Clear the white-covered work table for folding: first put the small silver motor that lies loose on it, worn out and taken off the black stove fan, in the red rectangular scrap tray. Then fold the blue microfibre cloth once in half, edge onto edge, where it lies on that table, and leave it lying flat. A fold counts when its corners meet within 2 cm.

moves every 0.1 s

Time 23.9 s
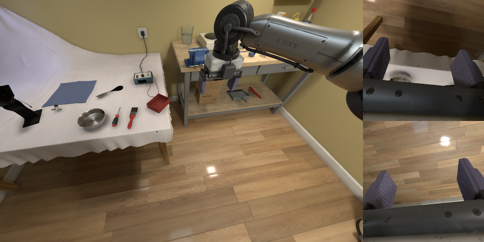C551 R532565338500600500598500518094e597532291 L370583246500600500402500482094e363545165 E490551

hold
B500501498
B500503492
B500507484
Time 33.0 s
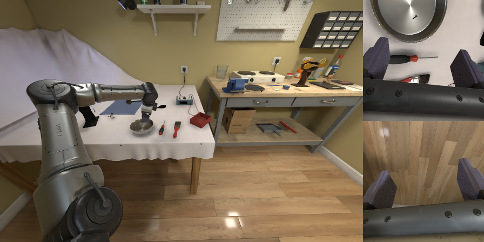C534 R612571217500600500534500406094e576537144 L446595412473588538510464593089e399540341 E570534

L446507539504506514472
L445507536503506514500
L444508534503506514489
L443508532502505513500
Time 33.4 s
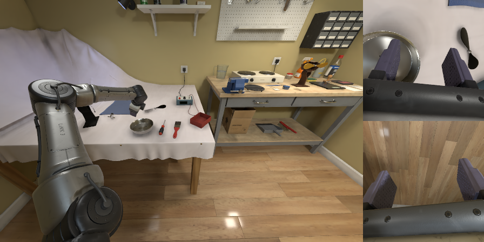C534 R612571217500600500534500406094e576537144 L421598428459580544526464589065e399540340 E570534

L442508530501504513500
L441508527500503513500
L441509525500501511500
L441509523500499509500
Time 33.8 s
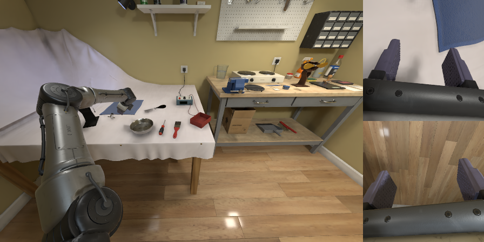C534 R612571217500600500534500406094e576537144 L395602439447572545535470589065e400543343 E570534

L440509520499498507500
L445508517499498506500
L453507514500497505500
L466506510500497503500
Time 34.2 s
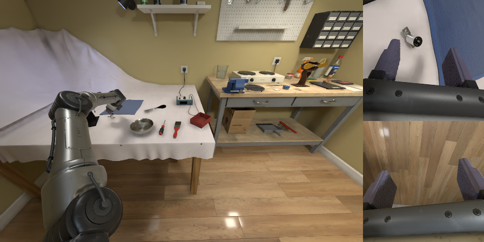C534 R612571217500600500534500406094e577537144 L372605446439568542534474590065e401552347 E570534

L479504507
L490502504500500501500
hold
L500501500
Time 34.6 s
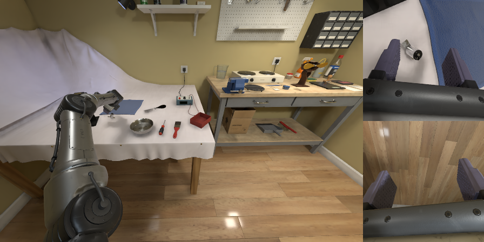C534 R612571217500600500534500406094e576537144 L368606448439567542534475591065e402556349 E570534

hold
hold
L500502501
L499506503
L498512505
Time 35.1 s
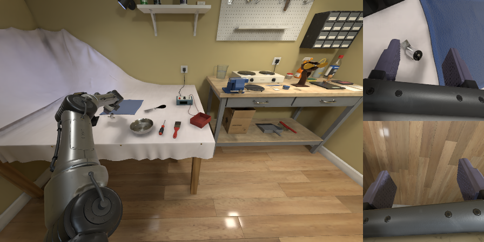C534 R612571217500600500534500406094e576537144 L367607448438567542534475591065e403557350 E570534

L497517506
L497518505
L497517503
L497514502
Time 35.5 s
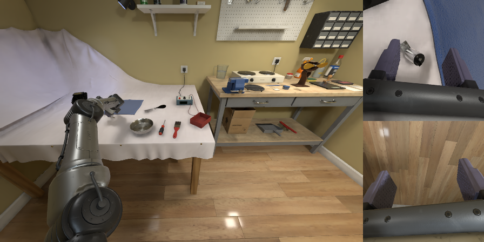C534 R612571217500600500534500406094e576537144 L366615450438567542534475591065e405563353 E570534

L498511502
L499507501
hold
hold
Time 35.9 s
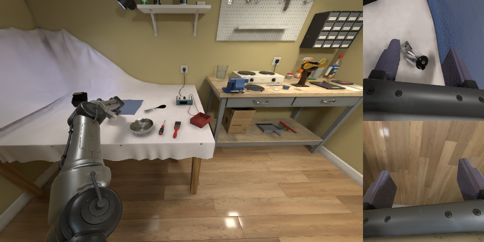C534 R612571217500600500534500406094e576537144 L365618451438567542534475591065e406565353 E570534

L499499500500499500460
L500500500500499500460
L501500501500500500460
L500500500500501500460
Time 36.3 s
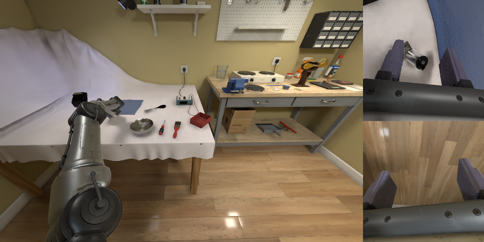C534 R612571217500600500534500406094e576537144 L365618451438567541533475591051e407565354 E570534

L500500500500500500460
L500500500500500500460
L500500500500500500467
L500500500
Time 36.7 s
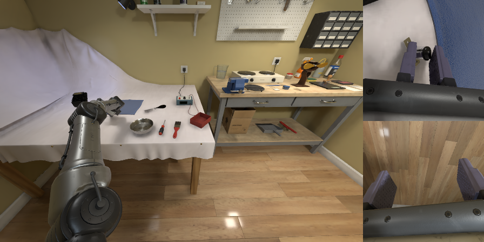C534 R612571217500600500534500406094e576537144 L365618451438567541534475591021e406565354 E570534

hold
R500500500
hold
hold
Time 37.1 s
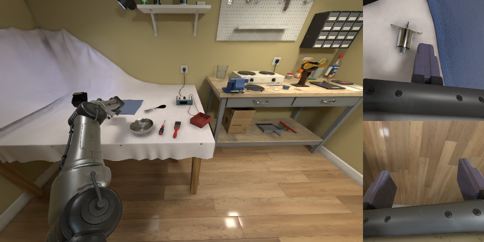C534 R612571217500600500534500406094e576537144 L365618451438567541534475591000e407565354 E570534

L500499500500500500513
L500496500
L499492499500500501533
L494489498497502504500
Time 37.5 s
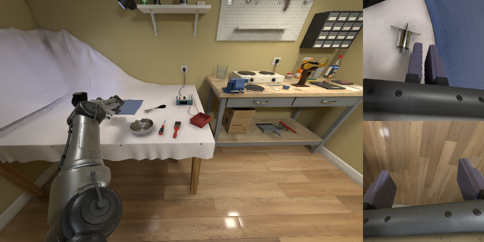C534 R612571217500600500534500406094e576537145 L365615450438566541534476591013e406564353 E570534

L490489496494503508536
L487492494491504512500
L486496494490505514524
L488498495492504511500
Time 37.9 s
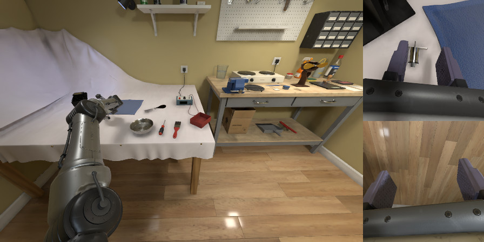C534 R612571217500600500534500406094e576537145 L359613448429560537543495590049e406563353 E570534

L491499497495502507500
L495499498497501504500
hold
hold
hold
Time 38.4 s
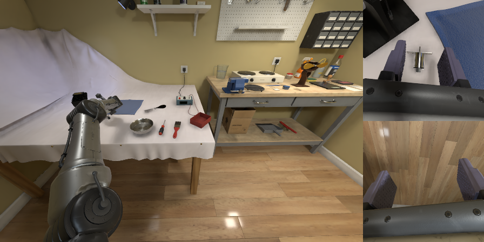C534 R612571217500600500534500406094e576537144 L358612447427558536544500590050e407563353 E570534

L499505501
L498510501
L498514501
L499516501
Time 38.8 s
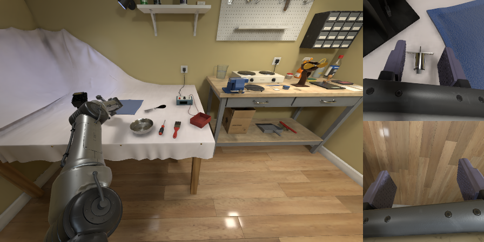C534 R612571217500600500534500406094e576537144 L357616448427558536544500590050e408566354 E570534

L500514500
L500510500
L500506500
hold
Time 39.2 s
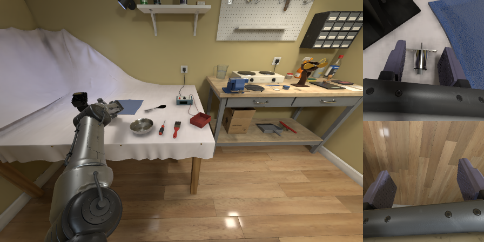C534 R612571217500600500534500406094e576537144 L357621448427558536544500590050e409569355 E570534

hold
L500499500500500500460
L500500500500500500460
L500500500500500500460
L500500500500500500460
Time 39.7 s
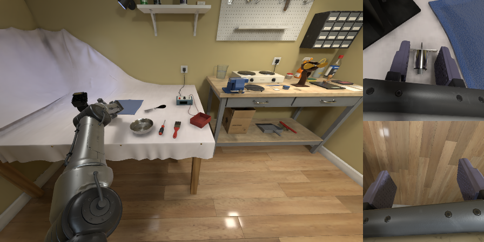C534 R612571217500600500534500406094e576537144 L357621448427558536544500590035e409569355 E570534

L499500500500500500460
hold
hold
hold
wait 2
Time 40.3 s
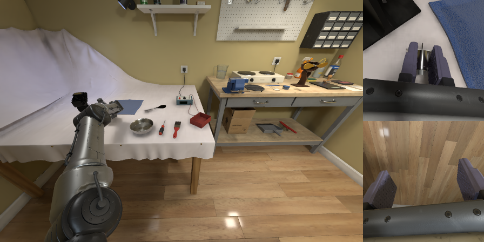C534 R612571217500600500534500406094e576537144 L357621448427558536544500590019e409569355 E570534

L501494500
L502487499
L503475498
L508466499
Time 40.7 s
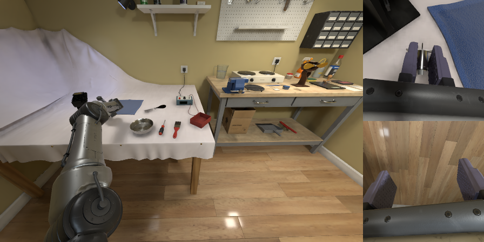C534 R612571217500600500534500406094e576537145 L357617447427558536544500590019e407565354 E570534

L521464501500503498500
L537470503500506497500
L551479505500509496500
L560488506499511494500
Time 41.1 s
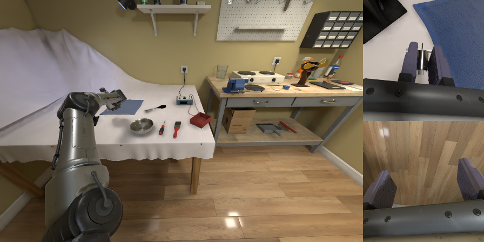C534 R612571217500600500534500406094e577537145 L373602448432560542552498586019e405553350 E570534

L563493506499511494500
L564495505499511494500
L565496504498512493500
L564497502498512493500
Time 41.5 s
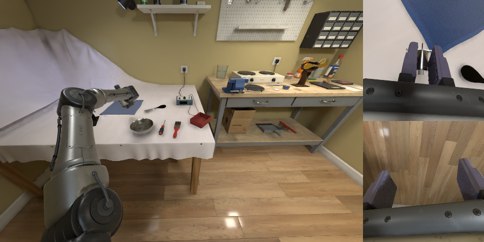C534 R612571217500600500534500406094e576537145 L401598451446567551565495576019e406549350 E570534

L564499501498512493500
L565500500498512494500
L565500499498513494500
L565500498497513493500
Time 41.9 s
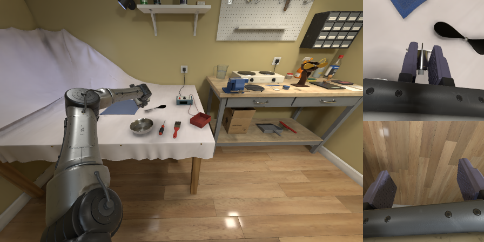C534 R612571217500600500534500406094e576537145 L429598451463573558577490562019e410551352 E570534

L565500497497513493500
L565501496497513494500
L564501496496512494500
L564502496496512494500
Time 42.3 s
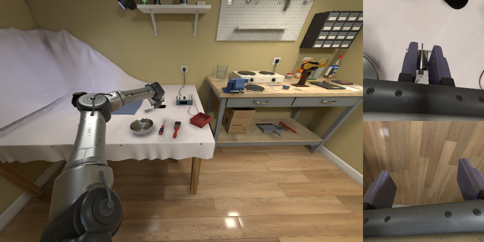C534 R612571217500600500534500406094e576537145 L458598449481579559587485547019e416559357 E570534

L565502495496513494500
L564502495496513494500
L563503494496513495500
L564504493496512495500e551550510
